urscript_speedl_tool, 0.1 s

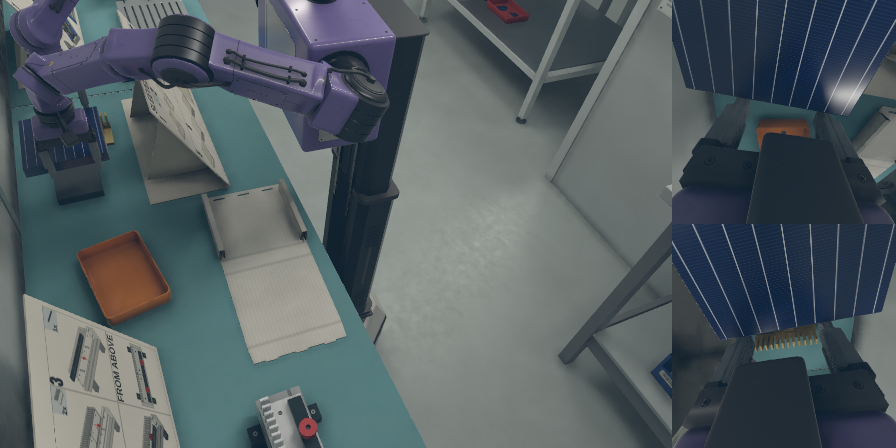R -548 825 1019, -1 100 3, -92 0 -40, 79. L -471 826 840, 2 100 -3, 92 -1 40, 79. Base. Camera 1820, 7 75 66, 100 -10 0

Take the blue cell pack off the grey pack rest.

speedl(in_tool([0.015, -0.014, -0.126, 0.00, 0.00, 0.00]), a=5) # right
rq_move(41) # right
speedl(in_tool([-0.026, 0.013, -0.128, 0.00, 0.00, 0.00]), a=5) # left
rq_move(41) # left
set_base([0.000, 0.000, 0.00])
